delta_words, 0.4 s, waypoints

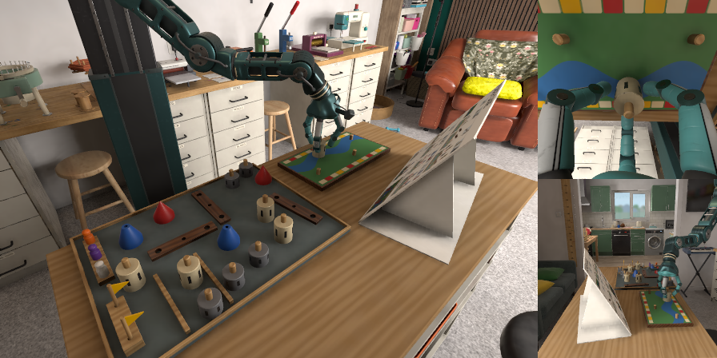R 152 411 812, 0 100 0, -98 0 -18, 49, tips 0 -33 152, 28 16 152, -29 17 152. Base. Camera 470, -1 56 83, 100 2 0

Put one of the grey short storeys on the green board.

R left 13 up 68 near 7 ccw 1 tipright 1 close 1t500500500i500500500m500500500
